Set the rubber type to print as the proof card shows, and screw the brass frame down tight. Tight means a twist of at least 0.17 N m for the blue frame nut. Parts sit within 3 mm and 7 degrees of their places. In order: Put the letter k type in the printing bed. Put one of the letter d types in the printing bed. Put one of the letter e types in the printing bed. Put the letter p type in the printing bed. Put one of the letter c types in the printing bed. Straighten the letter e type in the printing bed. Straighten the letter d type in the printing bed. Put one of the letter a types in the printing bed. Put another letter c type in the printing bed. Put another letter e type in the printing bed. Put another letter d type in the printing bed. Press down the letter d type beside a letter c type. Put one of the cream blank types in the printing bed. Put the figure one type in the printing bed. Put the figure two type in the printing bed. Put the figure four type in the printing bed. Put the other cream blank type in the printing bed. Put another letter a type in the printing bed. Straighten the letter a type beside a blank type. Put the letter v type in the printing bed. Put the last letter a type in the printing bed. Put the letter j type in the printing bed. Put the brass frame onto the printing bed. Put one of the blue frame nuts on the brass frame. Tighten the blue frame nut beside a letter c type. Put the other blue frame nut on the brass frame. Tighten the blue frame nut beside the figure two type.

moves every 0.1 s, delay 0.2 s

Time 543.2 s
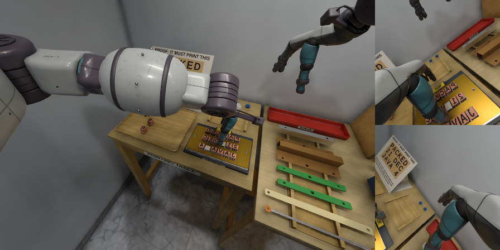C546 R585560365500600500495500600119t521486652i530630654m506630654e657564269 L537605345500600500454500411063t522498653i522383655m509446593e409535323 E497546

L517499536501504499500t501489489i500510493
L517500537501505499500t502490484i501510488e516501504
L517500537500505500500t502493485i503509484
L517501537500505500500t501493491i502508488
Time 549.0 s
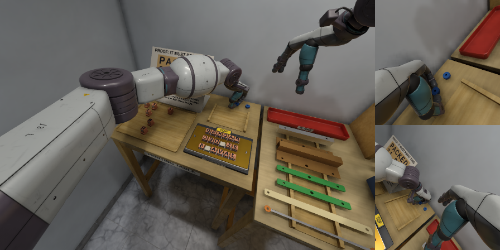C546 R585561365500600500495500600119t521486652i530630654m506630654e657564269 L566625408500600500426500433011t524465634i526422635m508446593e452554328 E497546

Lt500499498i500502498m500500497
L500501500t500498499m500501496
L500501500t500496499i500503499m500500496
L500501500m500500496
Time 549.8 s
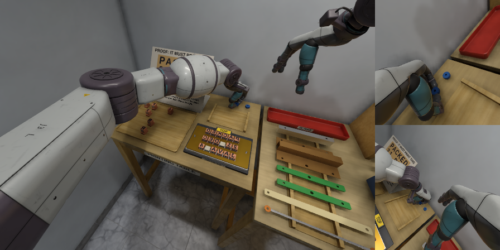C546 R585561365500600500495500600119t521486652i530630654m506630654e657564269 L566625408500600500426500433009t524464633i526424634m508446586e452554328 E497546

Lm500499497
hold
hold
L500499500
L500497500
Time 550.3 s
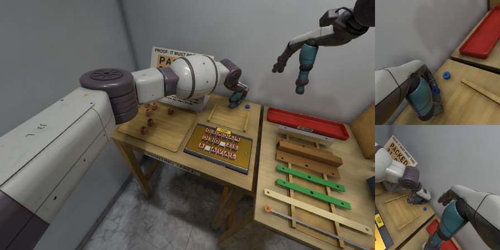C546 R585561365500600500495500600119t521486652i530630654m506630654e657564269 L566625408500600500426500433009t524464633i527424634m508445581e452554328 E497546

L500494500
L500491500
L499490500
L498490500
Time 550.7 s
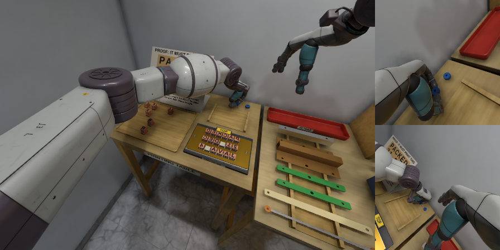C546 R585561365500600500495500600119t521486652i530630654m506630654e657564268 L566623408500600500426500433009t524464633i526423635m508445581e452553328 E497546

L497489498500499500500
L496488496
L494487492500498500500
L490488489499497500500
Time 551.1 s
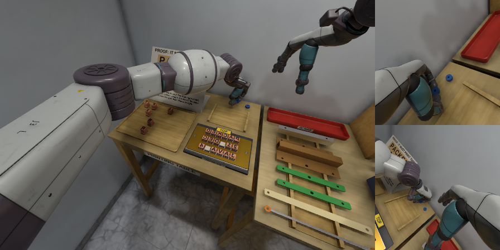C546 R585561365500600500495500600119t521486652i530630654m506630654e657564268 L565619407500600500427500432009t524464633i526423635m508445581e450551328 E497546

L485488484499496501500e477485501
L480489480499494500500
L475489475500493500500
L471490471500492500500
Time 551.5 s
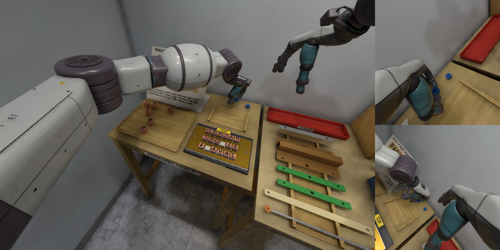C546 R585561365500600500495500600119t521486652i530630654m506630654e657564268 L560613402500600500430500429009t524464633i526423635m508445581e443546329 E497546

L468492467499491500500e460487494
L466495465499491501500
L465496465499491501500
L466499465499491501500
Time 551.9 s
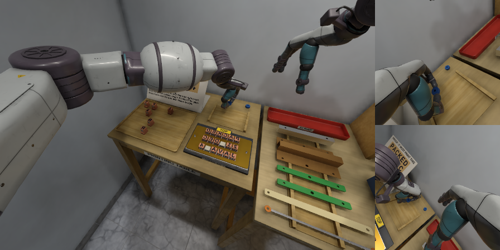C546 R585561365500600500495500600119t521486652i530630654m506630654e657565269 L548610389500600501440501420009t524464633i526423635m508445581e426542327 E497546

L467499466499491500500e466495490
L467499466499491500500
L467500467499491501500
L467501467498491501500e472498488
